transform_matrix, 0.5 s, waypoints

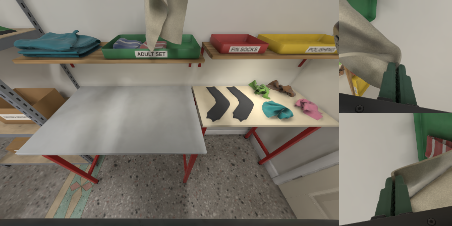R 647 -47 1412, 92 17 -35, -35 -1 -94, 2. L 650 46 1415, 85 -43 -31, 35 1 94, 3. Base. Head 0 46. Camera 200 0 1298, 70 0 -72, 0 -100 0
right matrix: 0.163 -0.349 0.923 0.647 -0.985 -0.009 0.171 -0.047 -0.052 -0.937 -0.345 1.412; gripper: 0.002
left matrix: 0.403 0.347 0.847 0.650 0.902 0.006 -0.432 0.046 -0.155 0.938 -0.310 1.415; gripper: 0.003
base: 0.000 0.000 0.000
head: 0.002 0.799

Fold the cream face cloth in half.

right matrix: 0.163 -0.350 0.923 0.646 -0.985 -0.009 0.171 -0.047 -0.051 -0.937 -0.346 1.413; gripper: 0.000
left matrix: 0.404 0.344 0.848 0.650 0.902 0.006 -0.432 0.046 -0.154 0.939 -0.308 1.414; gripper: 0.000
base: 0.001 0.000 0.000
head: 0.002 0.800
